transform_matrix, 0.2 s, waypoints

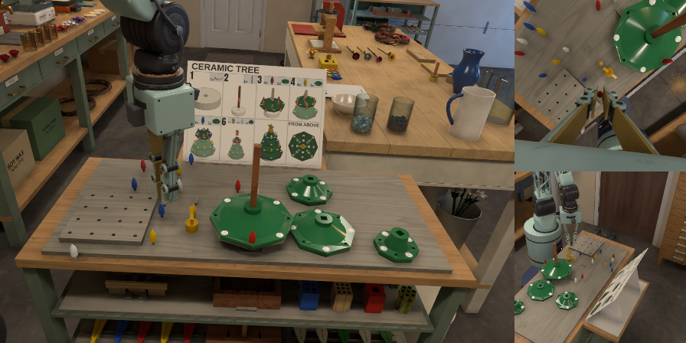R 415 -227 126, 1 1 -100, -78 -63 -1, 13. Camera -282 -390 613, 85 -3 -52, 0 -100 6
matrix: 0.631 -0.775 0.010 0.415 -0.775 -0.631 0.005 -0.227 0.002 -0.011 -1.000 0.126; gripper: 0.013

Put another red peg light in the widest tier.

matrix: 0.966 -0.258 -0.003 0.421 -0.258 -0.966 0.000 -0.251 -0.003 0.001 -1.000 0.131; gripper: 0.009
